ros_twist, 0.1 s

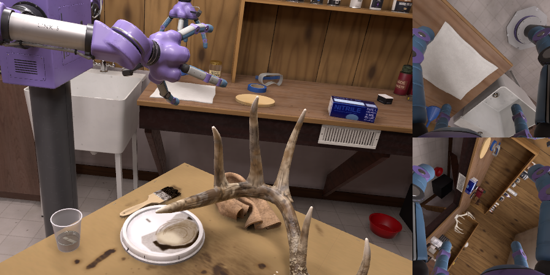R 580 -310 358, 43 85 -30, 33 16 93, 195, tips 0 -110 179, 109 0 179, 0 109 179, -109 0 179. L 444 406 297, 0 0 -100, 0 -100 0, 195, tips 0 110 179, 110 0 179, 0 -110 179, -110 0 179. Camera 698 -1289 583, -5 91 -41, 99 10 9

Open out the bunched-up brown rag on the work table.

right_twist: {linear: {x: 0.018, y: -0.003, z: 0.013}, angular: {x: 0.06, y: -0.02, z: -0.07}}
right_gripper: {position: 0.195}
right_thumb: {thumb_x: 0.000, thumb_y: 0.000, thumb_z: 0.000}
right_index: {index_x: 0.000, index_y: 0.000, index_z: 0.000}
right_middle: {middle_x: 0.000, middle_y: 0.000, middle_z: 0.000}
right_ring: {ring_x: 0.000, ring_y: 0.000, ring_z: 0.000}
left_twist: {linear: {x: 0.000, y: 0.000, z: 0.000}, angular: {x: 0.00, y: 0.00, z: 0.00}}
left_gripper: {position: 0.195}
left_thumb: {thumb_x: 0.000, thumb_y: 0.000, thumb_z: 0.000}
left_index: {index_x: 0.000, index_y: 0.000, index_z: 0.000}
left_middle: {middle_x: 0.000, middle_y: 0.000, middle_z: 0.000}
left_ring: {ring_x: 0.000, ring_y: 0.000, ring_z: 0.000}
